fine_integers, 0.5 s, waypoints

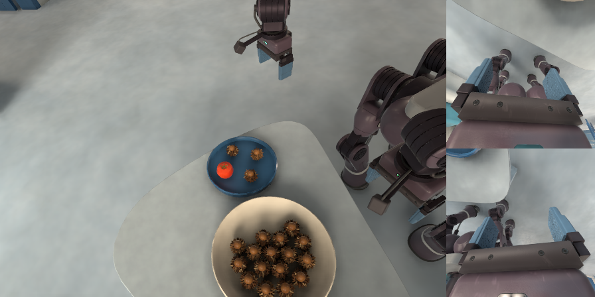R 413 -393 608, -2 0 -100, 0 -100 0, 94. L 448 78 591, -2 0 -100, 0 -100 0, 94. Camera 804 179 1113, -18 -59 -78, -88 46 -15
41273,-39272,60841,-31402,-13,296,9400,44774,7769,59147,-31398,-1,290,9400

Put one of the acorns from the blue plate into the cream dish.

41705,-39274,59990,-31446,-13,-38,9400,45249,7781,58340,-31414,3,38,9400
